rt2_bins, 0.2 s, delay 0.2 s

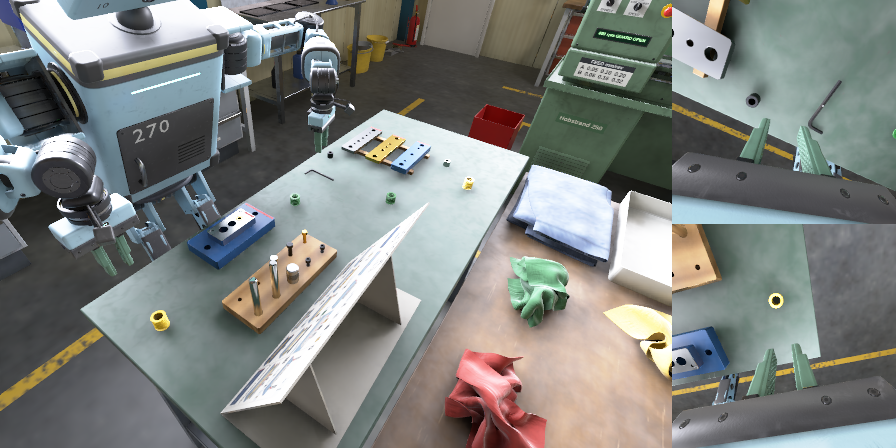R 374 -300 151, 0 0 -100, 6 -100 0, 22. L 277 391 72, 0 0 -100, 31 -95 0, 38. Base. Camera 944 -408 660, -44 60 -67, 78 62 4

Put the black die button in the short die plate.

0 128 128 128 128 128 128 205 126 136 119 128 128 128 167 128 128 128
